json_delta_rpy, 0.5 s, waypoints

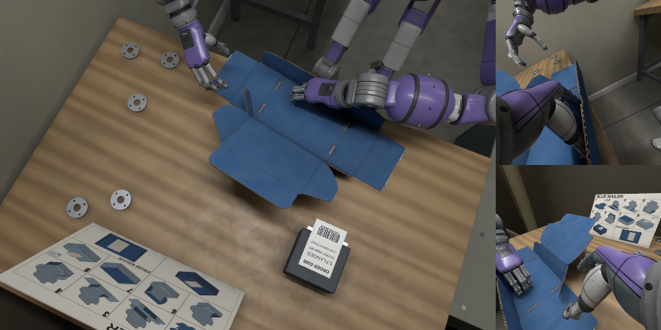R 531 -262 933, -26 50 -82, 89 45 -1, 80, tips 15 0 125, 21 94 126, 4 94 126, -12 95 122. L 427 -32 823, -14 -2 -99, -17 99 0, 96, tips 15 13 123, 21 -106 124, 4 -106 125, -13 -107 122. Base. Camera 935 65 1792, -24 -16 -96, -52 85 -1

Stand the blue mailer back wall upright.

{"right": {"position": {"x": -0.2, "y": 0.2, "z": 0.2}, "thumb": {"thumb_x": 0.1, "thumb_y": -0.2, "thumb_z": 0.0}, "index": {"index_x": 0.0, "index_y": 0.1, "index_z": 0.0}, "middle": {"middle_x": 0.0, "middle_y": 0.2, "middle_z": 0.0}, "ring": {"ring_x": -0.1, "ring_y": 0.4, "ring_z": 0.0}}, "left": {"position": {"x": -0.2, "y": 0.2, "z": 0.1}, "thumb": {"thumb_x": -0.3, "thumb_y": -0.4, "thumb_z": 0.3}, "index": {"index_x": -0.1, "index_y": -0.2, "index_z": 0.0}, "middle": {"middle_x": 0.0, "middle_y": -0.2, "middle_z": 0.0}, "ring": {"ring_x": 0.1, "ring_y": 0.4, "ring_z": 0.0}}, "base": {"forward": -3.9, "left": -2.5, "turn_left": 0.3}}
